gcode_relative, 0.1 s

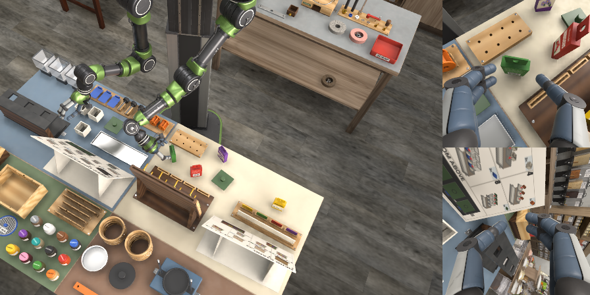R 443 -528 1056, 66 -55 -50, 38 -33 86, 32, tips 0 -25 145, 12 23 146, -12 24 147. L 492 -60 908, -26 56 -79, 91 41 0, 66, tips 0 42 145, 12 -41 147, -12 -41 146. Base. Camera 1404 145 2602, -49 4 -87, -6 99 8

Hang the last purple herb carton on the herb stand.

T1 G91 G1 X0.0 Y0.0 Z0.0 A0.0 B0.0 C0.0 S31.8
T2 G91 G1 X3.7 Y15.2 Z12.9 A0.7 B0.8 C1.0 S66.4
